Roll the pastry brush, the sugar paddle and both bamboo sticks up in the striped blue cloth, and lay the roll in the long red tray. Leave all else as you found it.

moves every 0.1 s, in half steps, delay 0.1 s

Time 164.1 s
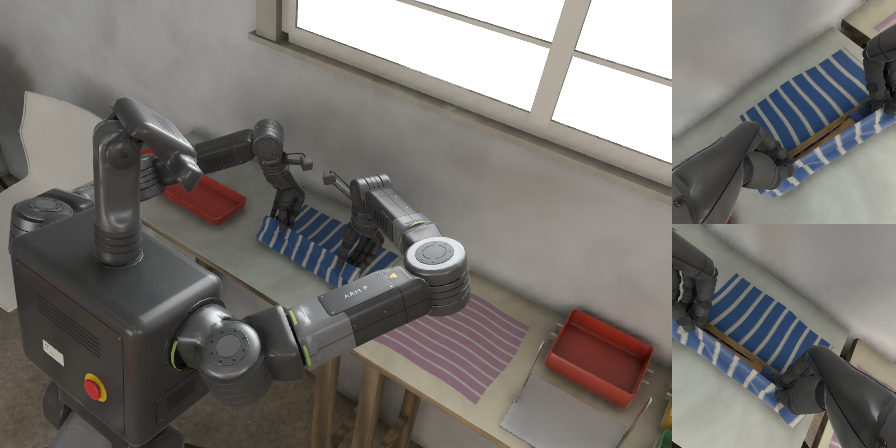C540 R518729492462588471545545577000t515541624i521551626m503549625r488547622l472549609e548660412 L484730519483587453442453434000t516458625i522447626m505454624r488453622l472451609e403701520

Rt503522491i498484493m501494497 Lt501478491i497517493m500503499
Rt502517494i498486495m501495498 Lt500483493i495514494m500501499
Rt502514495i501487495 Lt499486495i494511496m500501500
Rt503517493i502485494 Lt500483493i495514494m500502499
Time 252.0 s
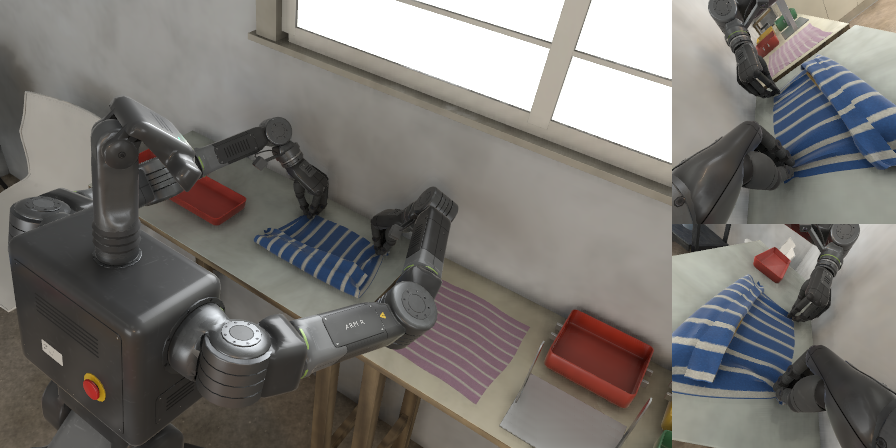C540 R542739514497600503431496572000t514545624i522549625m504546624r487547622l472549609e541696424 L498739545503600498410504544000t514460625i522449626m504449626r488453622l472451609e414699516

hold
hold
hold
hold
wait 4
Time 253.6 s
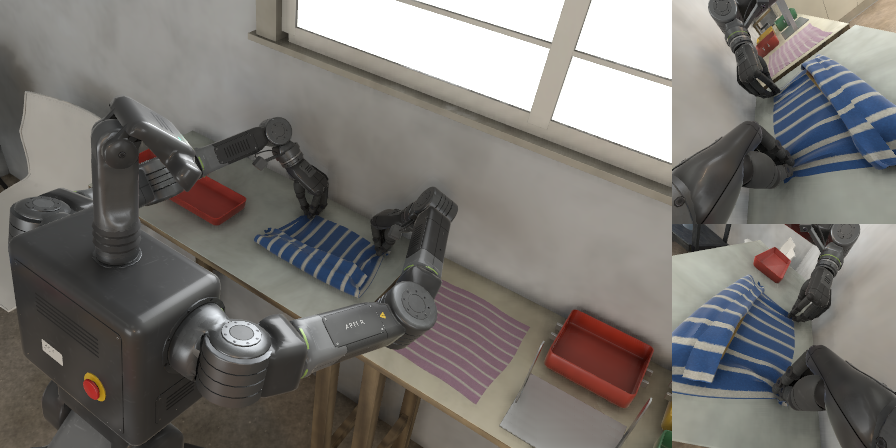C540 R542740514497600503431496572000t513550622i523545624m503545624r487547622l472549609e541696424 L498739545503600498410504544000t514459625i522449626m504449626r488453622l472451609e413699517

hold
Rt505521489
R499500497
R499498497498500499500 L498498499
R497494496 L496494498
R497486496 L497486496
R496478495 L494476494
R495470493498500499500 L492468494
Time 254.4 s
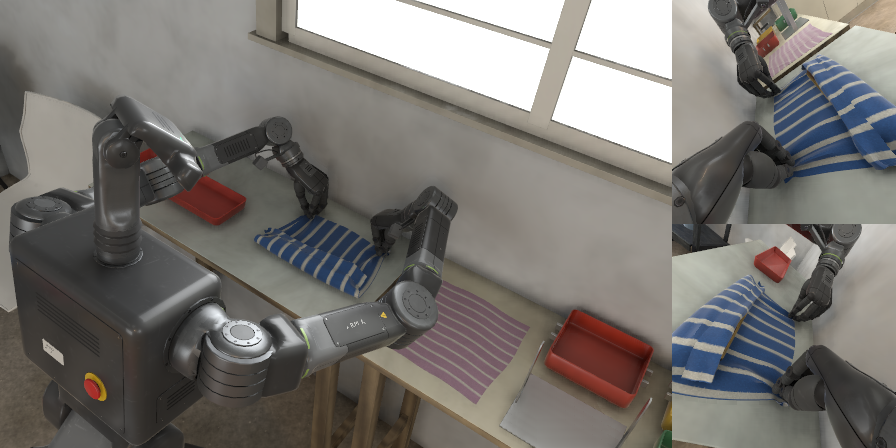C540 R542739513497600502431497572000t513550622i523545624m503545624r487547622l472549609e541696423 L498739545503600498410504544000t514459625i522449626m504449626r488453622l472451609e413699517

R493468492 L490466490
R492466489501500498500 L489464487503500499500
R490466488504500497500 L488464485504500497500
R490466485506500497500t502493502i498505501m501505501r500504500l501504500 L488464485505500496500
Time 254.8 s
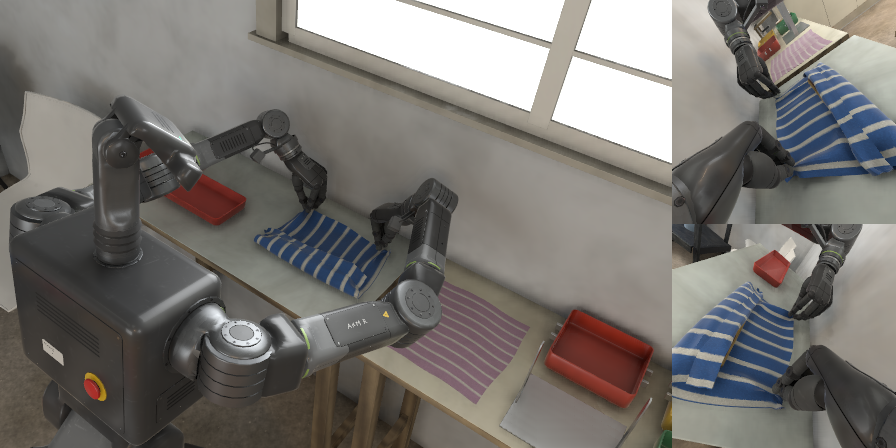C540 R541733512498600502431497572000t513551622i523545624m503545624r487547622l472549609e543694422 L497732544503600499410503544000t514459625i522449626m504449626r488453622l472451609e410698518

R488466485506500497500 L487464482506500494500
R489468483507500495500t502493502i499504501 L484464483507500495500
R486468484507500495500t503504499i499498499m500501500 L483466480507500495500
R483470482508500493500t504508498i499496498 L483468480507500495500
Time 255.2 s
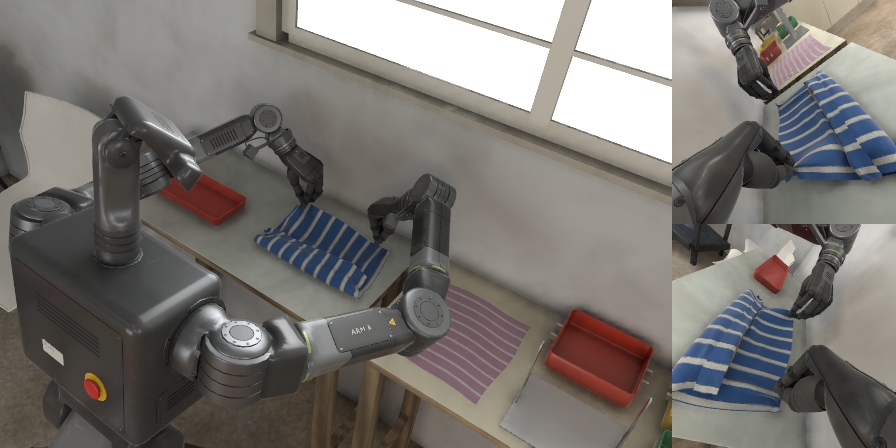C540 R540727510501600506430496572000t513548622i521547625m504547624r487550622l473552609e546693417 L495726541506600503410504544000t514459625i522449626m504449626r488453622l472451609e405698520

R482472479510500494500 L483470480508500493500
R483474477510500494500t503503499i500499499 L483472477509500491500
R483476477510500494500t503501500i500500499m500501501e513494466 L479472475509500491500
R481478476509500491500t503500500 L478474473508500493500
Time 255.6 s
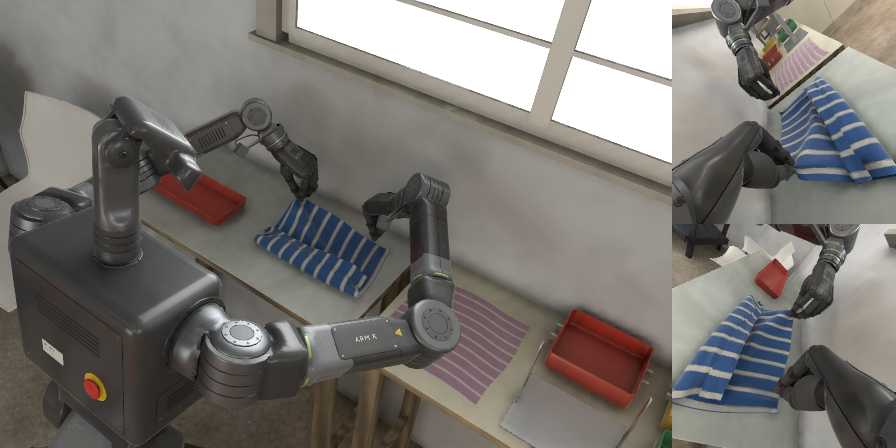C540 R537721506505599513430495572000t512549622i521547624m504548624r487551622l473552609e549693410 L492720537511599509410506544000t514458625i522449626m504449626r488453622l472451609e398699521

R482480475511500492500 L478474473511500492500
R480482474511500492500t503498501i500501500m500502501 L478480473511500492500
R483486477510500494500t503499500 L480484474510502494500
R483486480508498493500 L484486475507502495500e473500504
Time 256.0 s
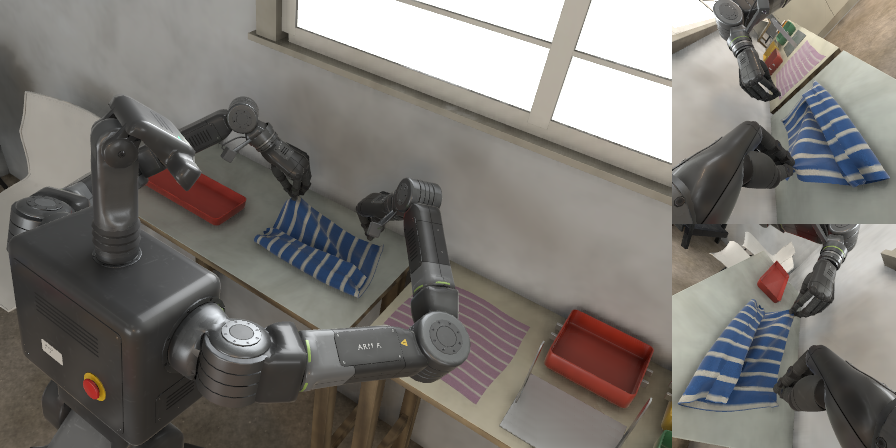C540 R534718502511597520430493571000t512549622i521547624m504547624r487551622l473552609e551693403 L488715532516597516411507544000t514458625i522449626m504449626r488453622l472451609e391700521

R488490485506498497500t503501500i499500500m500501501 L487490482506500494500
R490492488504500497500t503505499i500498499m500501500 L491492486505500496500
R495496493503500499500t503504499 L495492493
R497498496501500498500t503500500i500501500
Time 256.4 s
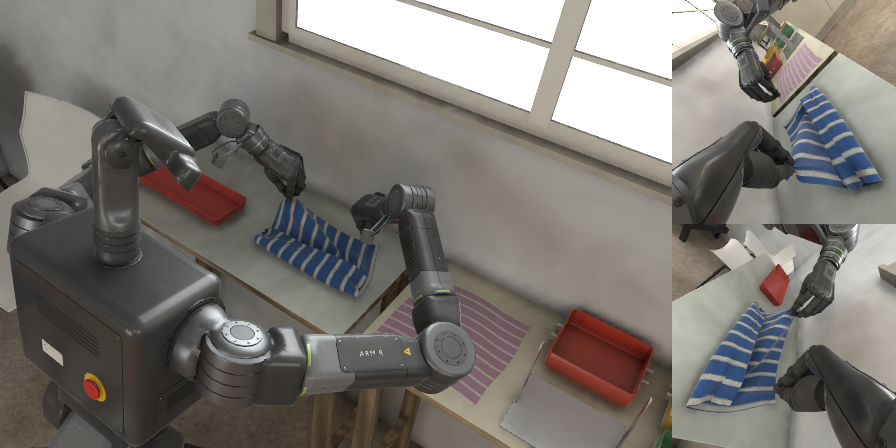C540 R531716499514596524429492570000t512549622i521547624m504548624r487551622l473552609e553693399 L486713529520596521411508545000t514458625i522449626m504449626r488453622l472451609e387700522

Ri499500500m500501501
Rt503502499i499499499 L498498499
Rt503504499m500501500
Rm501500500
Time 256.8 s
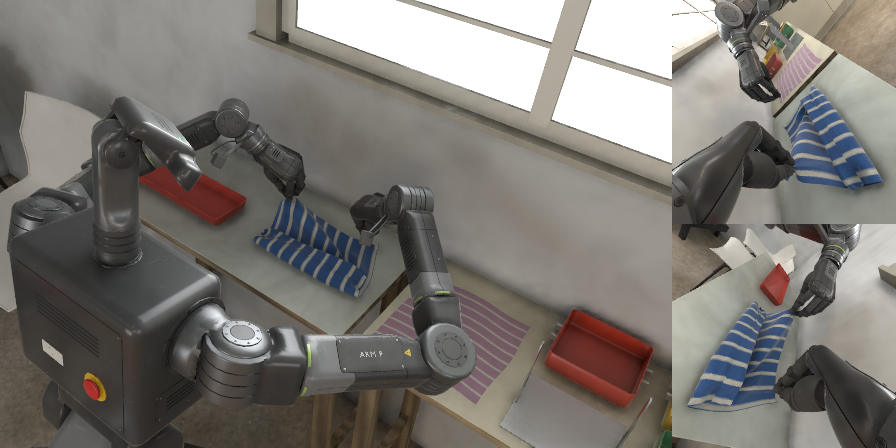C540 R531716498514596525429492570000t512549622i521547624m504548624r487551622l473552609e553693398 L486713528520596521411508545000t514458625i522449626m504449626r488453622l472451609e387700522

hold
Rt503503499m500500501
Rt503502499
Rt503501500i500501500m500501500
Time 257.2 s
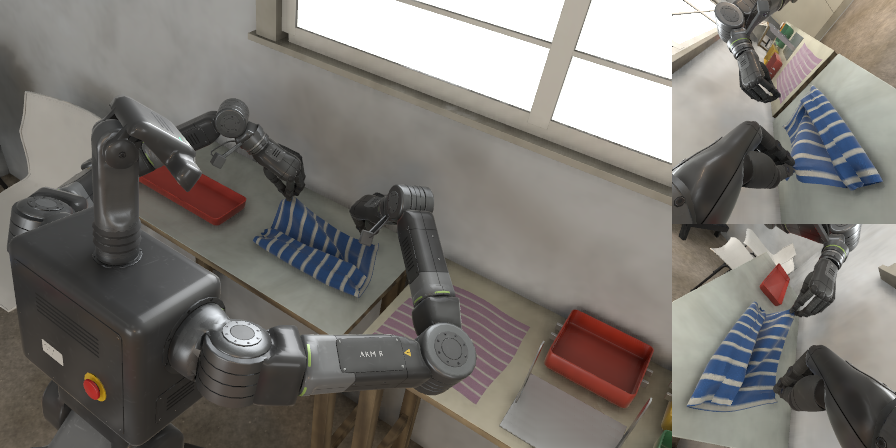C540 R531716498514596525429492570000t512549622i521547624m504548624r487551622l473552609e553693398 L486713528520596521411508545000t514458625i522449626m504449626r488453622l472451609e387700522

Rt503499500
Rt503501500i500501500
Rt503504499i500498499m500500501
Rt504507498i499497499m500499500
Rt503504499i499499499m500501500
Rt503498501i500502501m500502501
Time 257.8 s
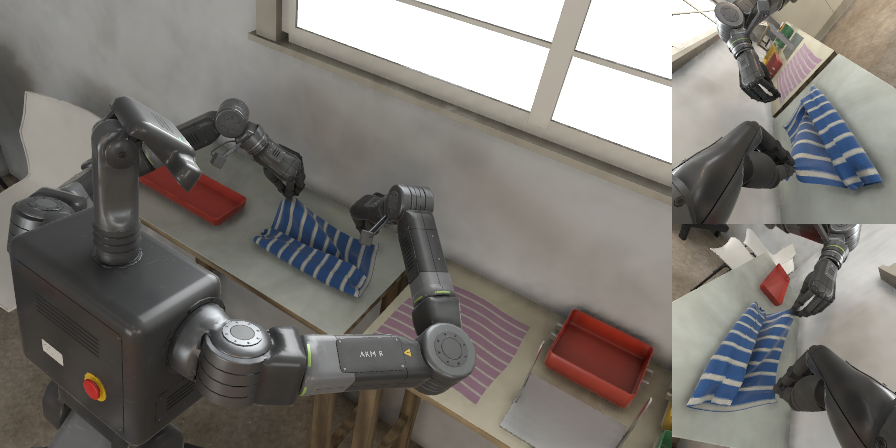C540 R531716498514596525429492570000t512549622i521547624m504548624r487551622l473552609e553693398 L486713528520596521411508545000t514458625i522449626m504449626r488453622l472451609e387700522

Rt503503499i500499499m500501500
Rt503504499i500498499m500499500
Rt503501500i500499499m500501500
Rt503500500i499500500
Rt503498501i500501501
Rt503501500i500500499m500500501
Rt504509496i499495497m500498499
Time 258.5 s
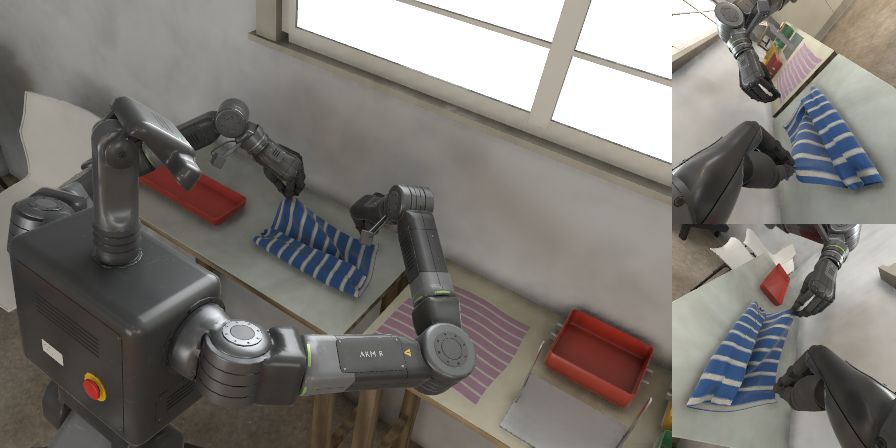C540 R531716498514596525429492570000t512549622i521548625m504549624r487551622l473552609e553693398 L486713528520596521411508545000t514458625i522449626m504449626r488453622l472451609e387700522

Rt504512495i499493497m500497499
Rt505515493i499491497m501496498
Ri499491496
Rt503507497i499495498m501498499
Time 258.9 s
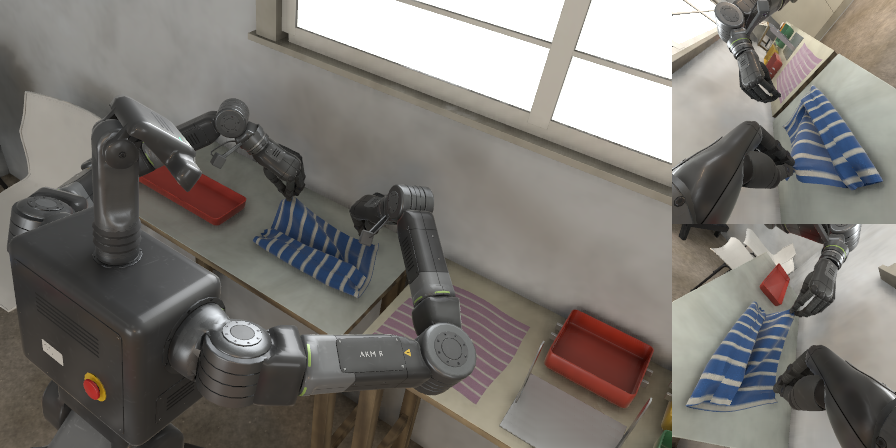C540 R531716498514596525429492570000t513551622i521547624m504549624r487551622l473552609e553693398 L486713528520596521411508545000t514458625i522449626m504449626r488453622l472451609e387700522

Rt502497501i499501500m500500501
Rt503510496i498495498m500497499
Rt504511495i499494497m500497498
Rt504510496m500497498
Ri499495498
Rt504513494i498493497m501496498
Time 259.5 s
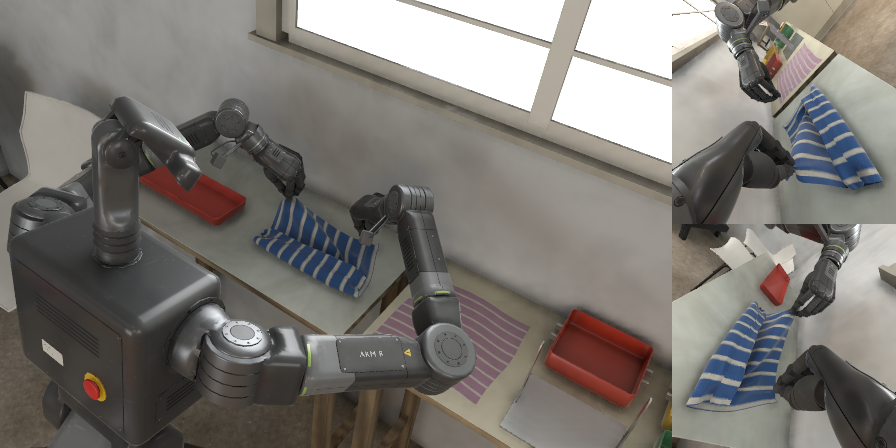C540 R531716498514596525429492570000t513551622i521547624m504549624r487551622l473552609e553693398 L486713528520596521411508545000t514458625i522449626m504449626r488453622l472451609e387700522

Rt504512495
Rt504511495i499494497
Rt505512495i500493497
Rt505513494
Ri499492496
Rt504512494i499493496m500496498
Rt504513494i499493497
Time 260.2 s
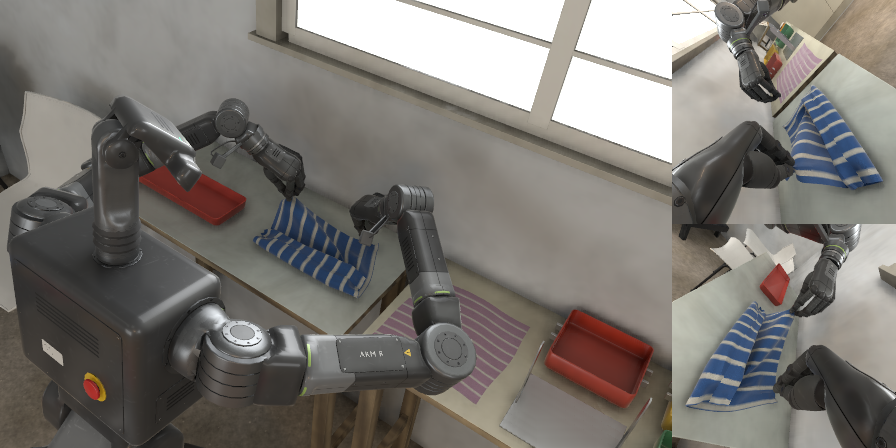C540 R531716498514596525429492570000t513551622i521547624m505549624r487551622l473552609e553693398 L486713528520596521411508545000t514458625i522449626m504449626r488453622l472451609e387700522

Rt505516492i499491496m500494498
hold
Rt504512494i498493497m501495498
Rt503508496i498495498m501497498
hold
Rt504512495i499493497m500496498
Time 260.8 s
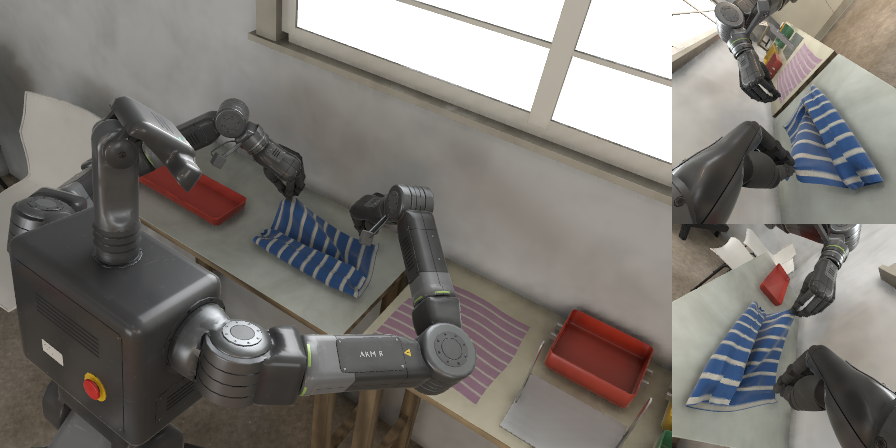C540 R531716498514596525429492570000t513551622i521547624m504550624r487551622l473552609e553693398 L486713528520596521411508545000t514458625i522449626m504449626r488453622l472451609e387700522

Rt505515493i499491496m500495498
Ri499492496
Rt504511495i498494497m501496498
Rt503510495
Rt504512495i498493497m501495498
Rt505515493i499491496
hold
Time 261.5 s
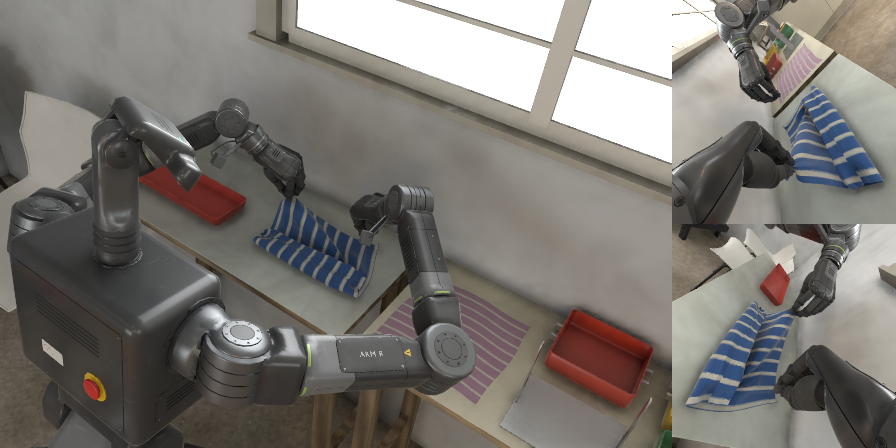C540 R531716498514596525429492570000t512551622i520547624m504550625r487551622l473552609e553693398 L486713528520596521411508545000t514458625i522449626m504449626r488453622l472451609e387700522

Rt504511495i500494497m500495498
hold
hold
Rt504511495i499494497
hold
Ri498493497
Rt504512494
Rt504511495
Rt504510495i499494497
hold
Ri500493497
Rt505514493i499492496m501494497
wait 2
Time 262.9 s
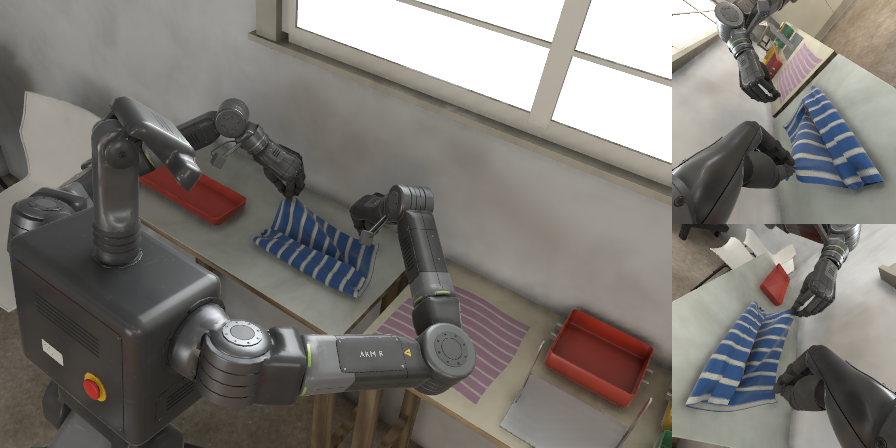C540 R531716498514596525429492570000t512552621i520546624m503550625r487551622l473552609e553693398 L486713528520596521411508545000t514458625i522449626m504449626r488453622l472451609e387700522

Rt505516492i500491496
Rt506518491i500490496m501493497
Rt506517491
Rt504512495i498493497m501495498
Rt504508496i499495497m501496498
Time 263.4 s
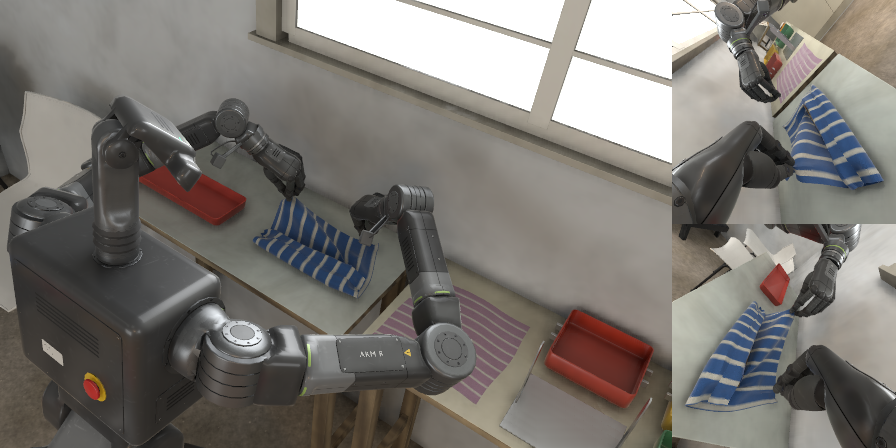C540 R531716498514596525429492570000t512552621i520547624m503550625r487551622l473552609e553693398 L486713528520596521411508545000t514458625i522449626m504449626r488453622l472451609e387700522

Rt504507497i499495498
Rt504509496i500494498
Rt505513494i499492496m501494497
Rt504508496i499495497m501496498
Rt504507498i499496498
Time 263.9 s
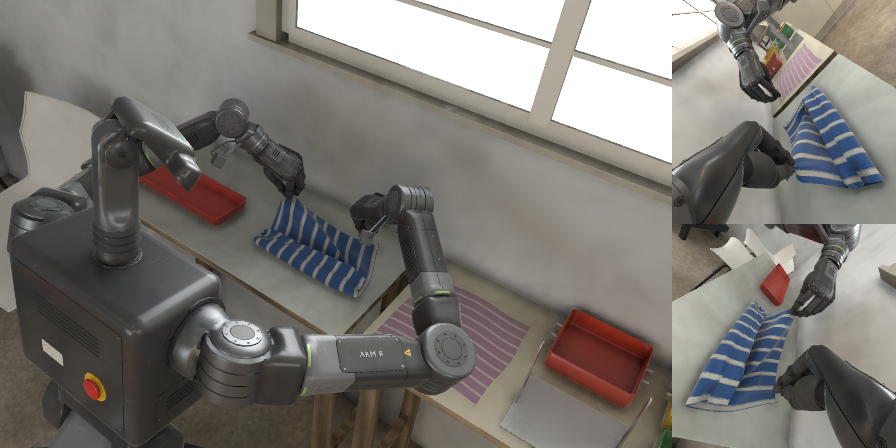C540 R531716498514596525429492570000t513552621i521546624m503550625r487551622l473552609e553693398 L486713528520596521411508545000t514458625i522449626m504449626r488453622l472451609e387700522

Rt504512495i499493497m502495498
Rt505514493i499491496m501494497
Rt504508496i499495498m501495498
Rt503507497i498495498
Rt503508496
Rt503507497
Rm501496498
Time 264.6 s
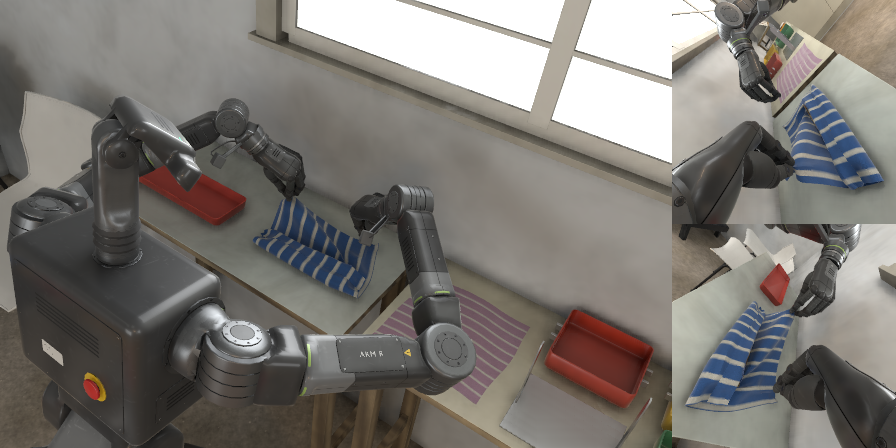C540 R531716498514596525429492570000t513552621i521547624m504551625r487551622l473552609e553693398 L486713528520596521411508545000t514458625i522449626m504449626r488453622l472451609e387700522

hold
hold
Rt503509496i499494497m500495498
hold
hold
Rt503508496
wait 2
Rt504509495i498494497
Rt504510495m501495497
Rt504511495i498493497
Rt505514493i499491496m502494497
Rt505515493i499490496m502493497
Rt505514493i499491496
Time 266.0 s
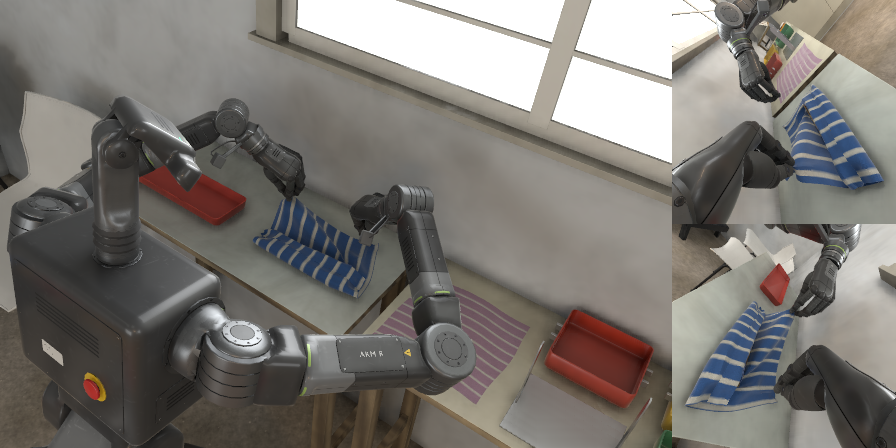C540 R531716498514596525429492570000t513553621i521547624m504551625r487551622l473552609e553693398 L486713528520596521411508545000t514458625i522449626m504449626r488453622l472451609e387700522

Rt504512494m501493497
Rt504510495i500493497m500494497
Rt505512494i500493497
Rm501494497
hold
Rt504512494i499492496
Rt504513494
Rt504514493i498492496m501493497
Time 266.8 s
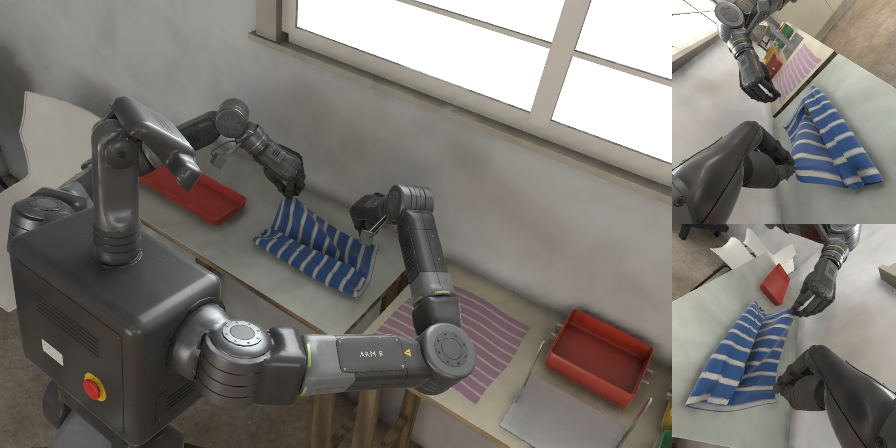C540 R531716498514596525429492570000t514553621i522546624m504551625r487551622l473552609e553693398 L486713528520596521411508545000t514458625i522449626m504449626r488453622l472451609e387700522

Rt504514493i498491496
Ri498491496
Rt504512494i498492496m500493497
Rt503510495i497493497m500494497
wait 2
Rt504508496i499493497m501495497
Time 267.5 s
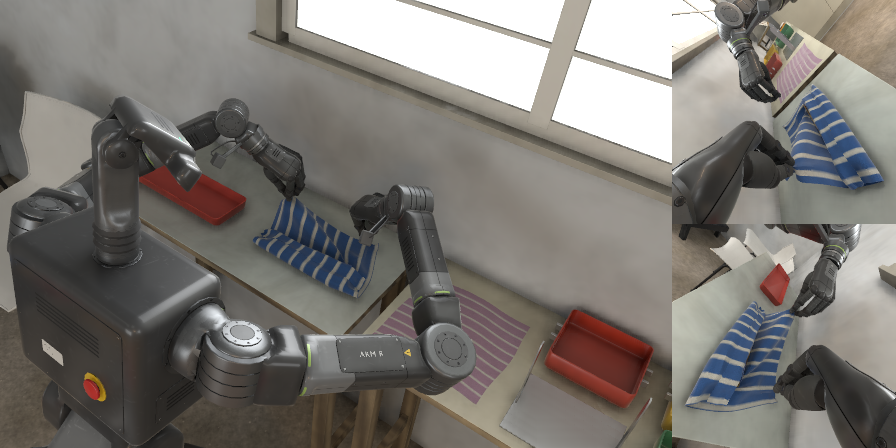C540 R531716498514596525429492570000t513553621i521547624m503551625r487551622l473552609e553693398 L486713528520596521411508545000t514458625i522449626m504449626r488453622l472451609e387700522

Ri499494497
Rt504510496i499493497
Rt504513494i499491496m501493497
Rt504514493
Rt504509496i498493497m501494498
Rt503507497i498495498m501495498
Rt503505498m501496498
Rt503504498i499495498
hold
Rt503505498
Rt504508497i499494497m501495498
Ri499493497
Ri499494497
Rt503506498i499495498
Rt503505498m501496498
Rt503504498
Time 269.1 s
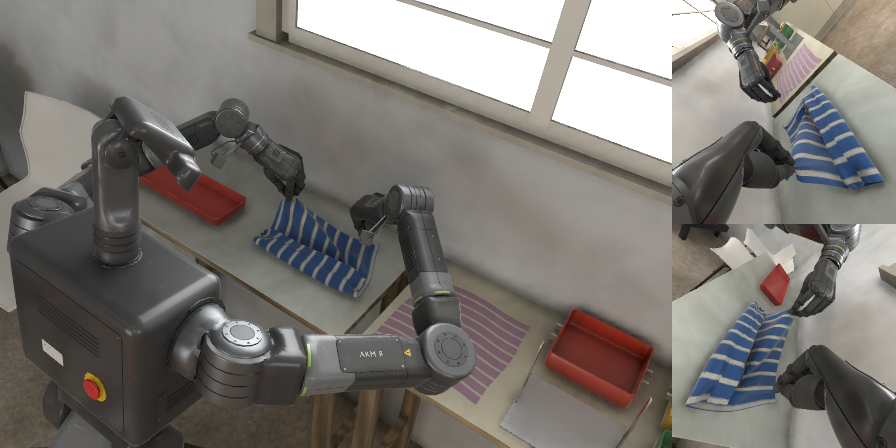C540 R531716498514596525429492570000t514553621i522547624m504551625r487551622l473552609e553693398 L486713528520596521411508545000t514458625i522449626m504449626r488453622l472451609e387700522

Rt503502499i499496498
Rt503504498i499495498
R497498501t503502499i499498499m500498499r500502500l499502500
R499502506497500501500t502489502i500508501m500508500r500509501l498510501 L502498501
R501506516494498503500t502472504i501524503m499522502r500520501l499516501 L504500505
R505512525489496508500t502466504i501524502m499523501r500522500l500518500 L508504511499500502500
R505516537487494511500t503469505i500525502m500517500 L512508515496498503500
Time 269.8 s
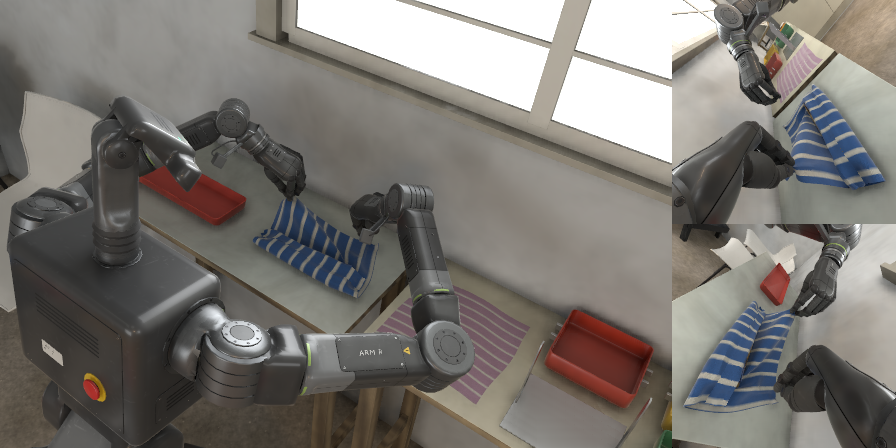C540 R531717500513596523429493570000t512551620i521549623m503558625r487560623l471562610e552693400 L486713529520596521411508545000t514458625i522449626m504449626r488453622l472451609e387700522

R509524548482494513500t501485501i499511499m501506499r500507499l501509499 L515510519496498503500
R506532553480492512500t500495500m501502499l501506499 L517514520496500503500
R503540554480492512500 L517514523496500503500
R500546547485494510500 L517516523494500503500
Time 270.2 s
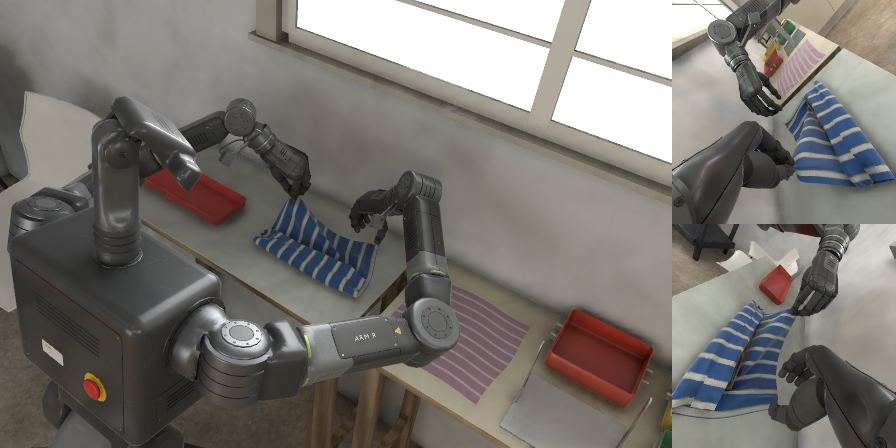C540 R533722508504599512427495568041t515519625i521575625m504575625r487575622l472576609e547693414 L489715532518597519411508545000t514458625i522449626m504449626r488453622l472451609e391700522

R498552538488496510500 L518516521493500505500
R497552523492498507500 L513518518494500506500
R497544510 L510516515495500504500
R499534502 L506512510
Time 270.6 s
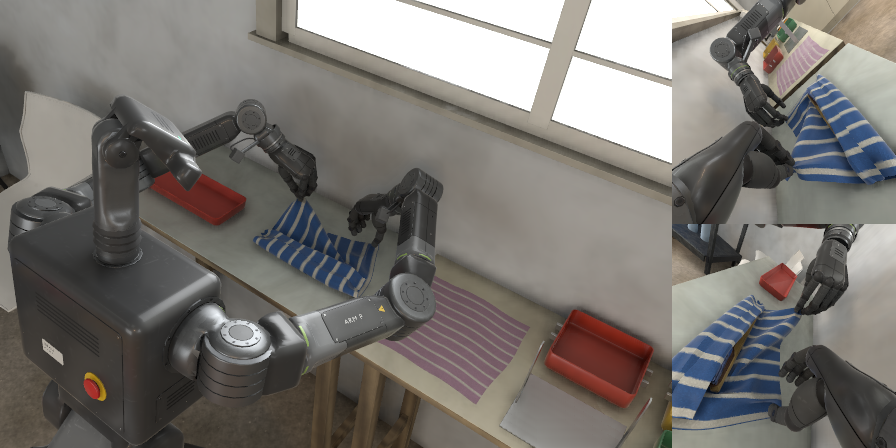C540 R532732516497600502424496565041t515519625i521575625m504575625r487576622l473578609e539694427 L492719537514598514411507544000t514458625i522449626m504449626r488453622l472451609e396700521

R499522497 L506508506497500501500
R499514497 L503504504
hold
hold
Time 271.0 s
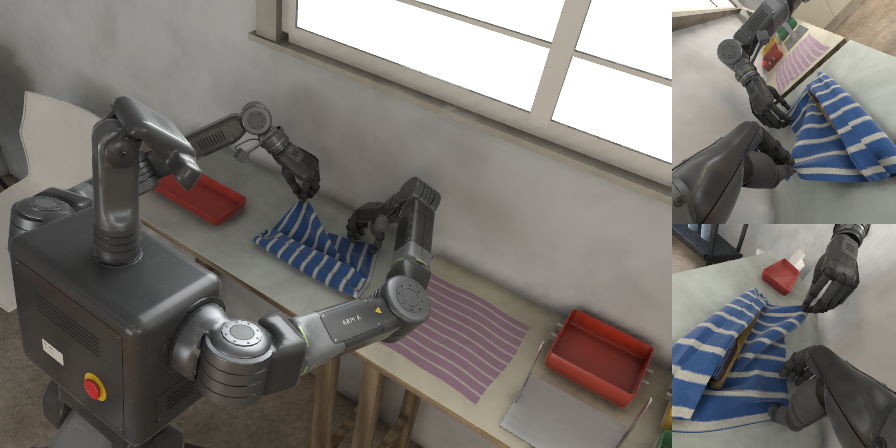C540 R532738517497600502425496565041t515519625i521575625m504575625r487576622l473578609e538697427 L494722539513598512411507544000t514458625i522449626m504449626r488453622l472451609e399700521

hold
hold
hold
hold
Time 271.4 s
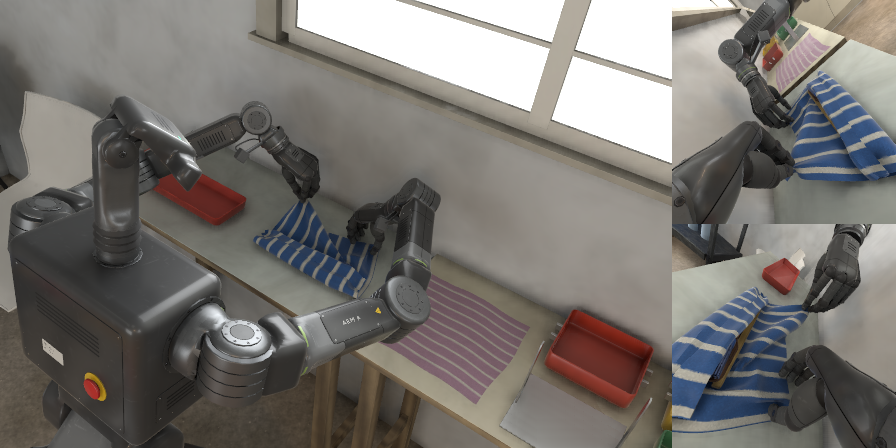C540 R532738517497600502425496566041t515519625i521575625m504575625r487576622l473578609e538697427 L494722539513598512411507544000t514458625i522449626m504449626r488453622l472451609e399700521

hold
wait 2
R498498499
R498502499
R498504499
